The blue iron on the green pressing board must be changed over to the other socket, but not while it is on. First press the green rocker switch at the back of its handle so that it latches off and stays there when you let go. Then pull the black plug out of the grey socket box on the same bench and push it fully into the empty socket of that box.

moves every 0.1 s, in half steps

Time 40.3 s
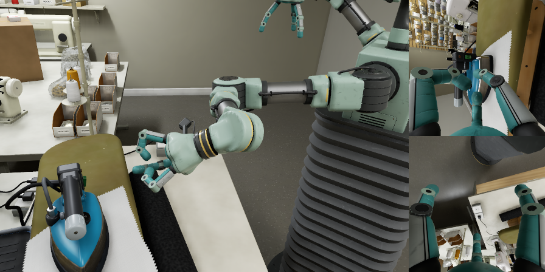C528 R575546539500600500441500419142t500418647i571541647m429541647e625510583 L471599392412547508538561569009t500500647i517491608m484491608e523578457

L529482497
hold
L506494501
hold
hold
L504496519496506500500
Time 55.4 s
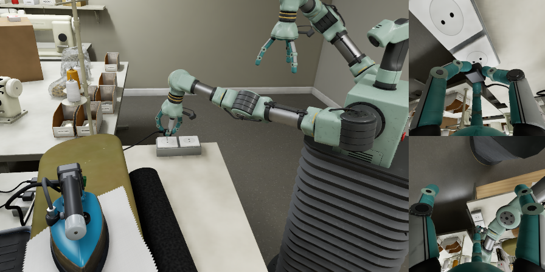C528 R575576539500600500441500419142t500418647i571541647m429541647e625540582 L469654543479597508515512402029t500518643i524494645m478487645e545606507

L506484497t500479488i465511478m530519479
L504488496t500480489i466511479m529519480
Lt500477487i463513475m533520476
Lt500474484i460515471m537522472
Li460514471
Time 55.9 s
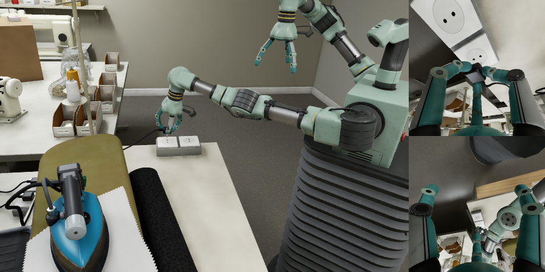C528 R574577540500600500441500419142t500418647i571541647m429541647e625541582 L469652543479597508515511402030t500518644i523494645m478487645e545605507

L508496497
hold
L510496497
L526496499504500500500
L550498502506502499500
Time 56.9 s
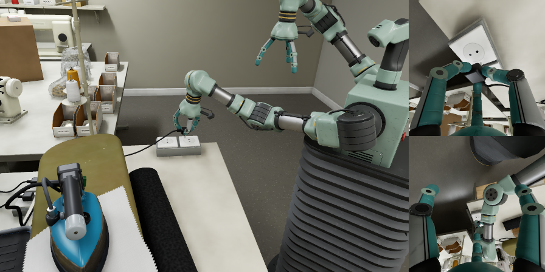C528 R575577540500600500441500419142t500418647i571541647m429541647e625541582 L489653545481596519515522404029t500518643i523493645m477488645e562622519

L542510503e518536500
L522508501500500498500
L510502499
L504498496500500498500
hold
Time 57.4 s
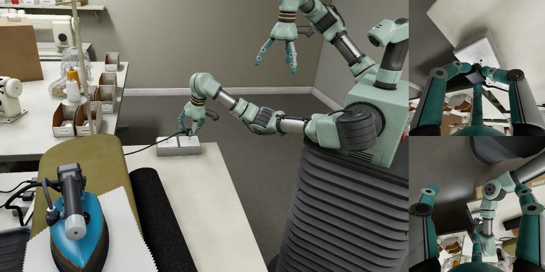C528 R575577540500600500441500419142t500418647i571541647m429541647e625540582 L493654546482597519515522404029t500518643i522493645m476489645e566627519

Lt500475485m538520472
hold
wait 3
L502496500
L500496502
hold
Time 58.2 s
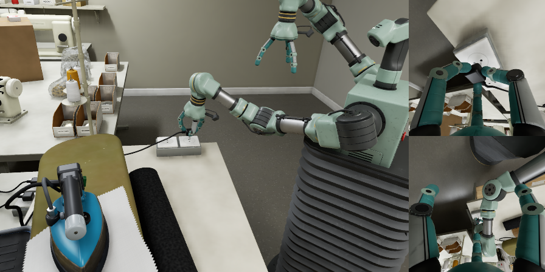C528 R575577540500600500441500419142t500418647i571541647m429541647e625540582 L493654546483597519515522404029t500518643i522492645m476488645e565627519

hold
hold
L500500496500508500500
L500502496502512502500e487510488
L500506496502512502500e484516484
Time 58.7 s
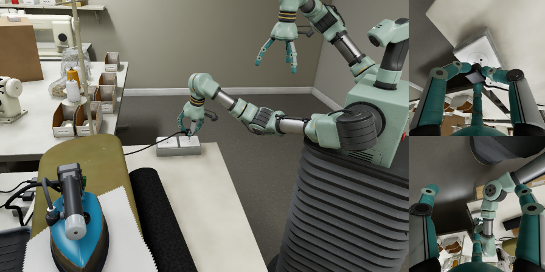C528 R575577540500600500441500419142t500418647i571541647m429541647e625540582 L492655546483596520511522403029t500518643i522492645m476488645e564627519

L502508498t500476486i460515470m538519472e486518484
L502510498e489514487
L502512498
L502514496
L502516496e491516487
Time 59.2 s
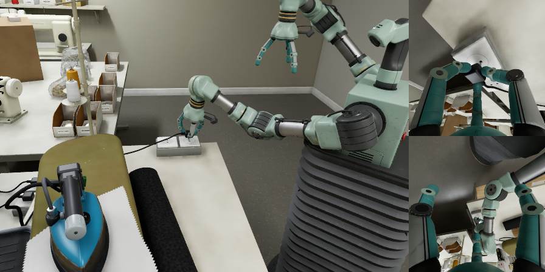C528 R575576539500600500441500419142t500418647i571541647m429541647e625540582 L492657546483596521509523403029t500517643i522492645m477488645e563631516

L502522498500500498500e490520485
L502530498e490524483
L500532498e494520485
L498526500
L498522500t499477487m539519471
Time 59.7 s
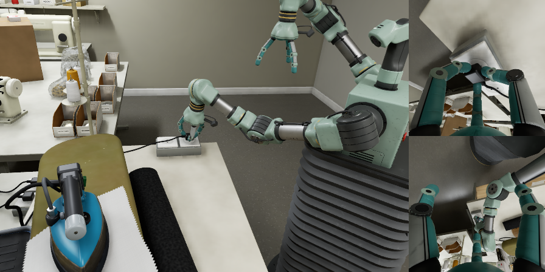C528 R575576539500600500441500419142t500418647i571541647m429541647e625541582 L492660546483596521509523403029t500517643i522492645m477488645e562634514

L498526500e495516487
L498530502t500475484i462517472m537520473e494520485
L498532502e494522483
L498534502
L498534502
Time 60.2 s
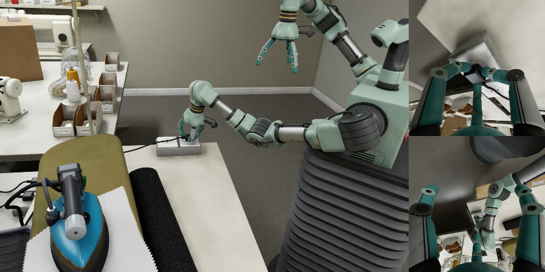C528 R575576539500600500441500419142t500418647i571541647m429541647e625541582 L492662546483596522509523403029t500517643i523493645m477488645e561636512

hold
L498528502
L498518502
L500510500
L500500500
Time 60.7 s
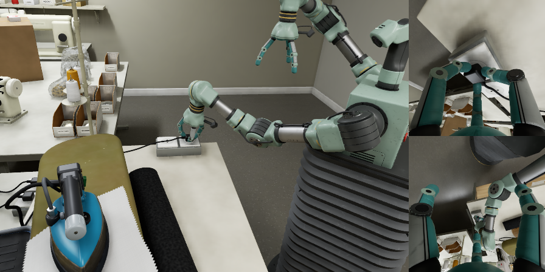C528 R575577540500600500441500419142t500418647i571541647m429541647e625541582 L492662546484596522509523403029t500517643i523493645m477488645e561636512

L502492500
L502490500
hold
L502494500
L502498500
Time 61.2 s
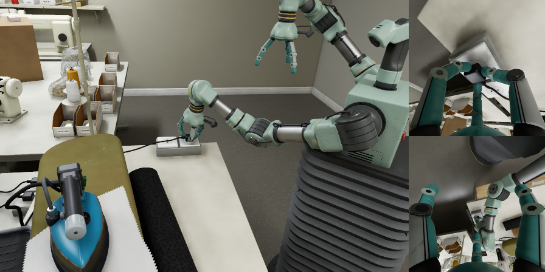C528 R575577539500600500441500419142t500418647i571541647m429541647e625541582 L492661546484596521509523403029t500517643i523493645m477488645e561636512

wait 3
Lt500480489i469513481m530516482
L500496500t500493497i488505495m511506496
Lt500501500i501500500m499500500
L500488498t500502500i502499500m499499500
L504448496t500502500i502498500m498498500
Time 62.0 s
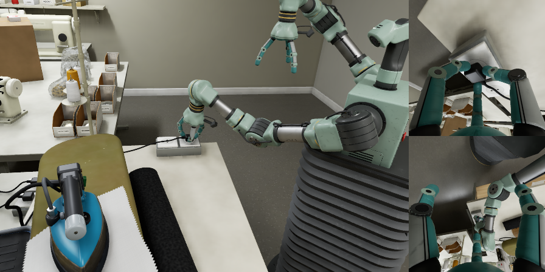C528 R575577540500600500441500419142t500418647i571541647m429541647e625541582 L492661546484596521509523403035t500520644i526492645m475487645e561636512

L509402493t500503500i502498500m497498500
L514370488500500502500t500516502i510490501m489493501
L518374482t500518502i510489501m491494501
L516412484t500514502
Lt500507501m497498500
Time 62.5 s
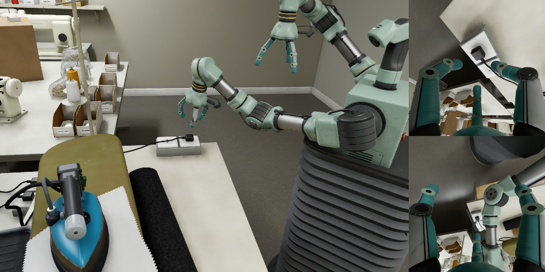C528 R575576539500600500441500419142t500418647i571541647m429541647e625540582 L494638544483596521509523403063t500539646i535481646m465481646e561622518

L505488495i501498500
L502496496m499499500
hold
hold
hold
